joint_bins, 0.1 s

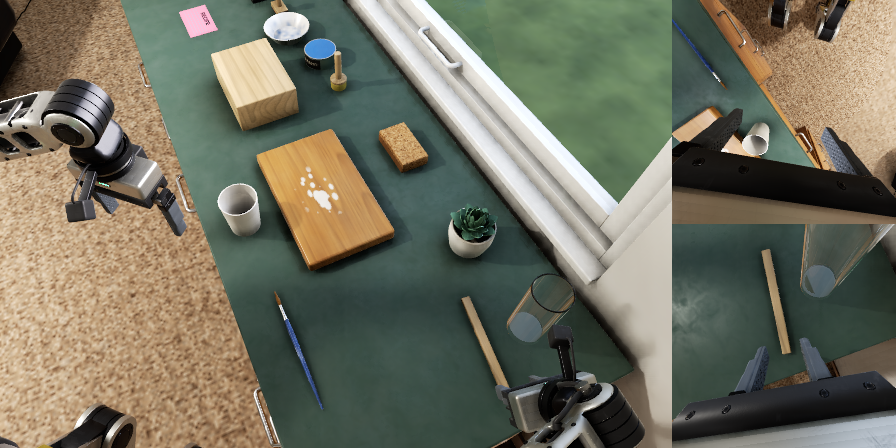R joints 51 75 -48 45 -76 77 -72, 426 -632 61, 33 23 -91, 58 -82 0, 44. L joints 91 5 -71 81 89 -109 77, 431 -30 224, 0 0 -100, 0 100 0, 110. Torso joints 321. Camera 154 -461 829, 50 21 -84, 35 -94 -3

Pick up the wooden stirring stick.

127 127 128 128 128 127 128 103 128 128 128 128 128 128 128 255 128
